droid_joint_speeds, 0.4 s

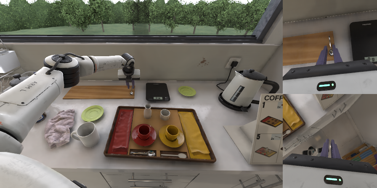R joints 66 77 -57 140 86 -99 78, 326 -302 148, 14 -5 -99, -31 -95 0, 10. L joints 90 32 -109 47 -95 59 -133, 705 391 65, 36 19 -91, 46 -89 0, 22. Torso joints 397. Base. Head 26 39. Camera 147 37 527, 70 34 -63, 44 -90 0

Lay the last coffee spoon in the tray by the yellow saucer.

[0.00, 0.00, 0.00, 0.00, 0.00, 0.00, 0.00, 0.92, -0.01, -0.02, 0.01, -0.04, 0.01, 0.00, -0.02, 0.81, 0.000, 0.000, 0.000, 0.000, 0.00, 0.00]
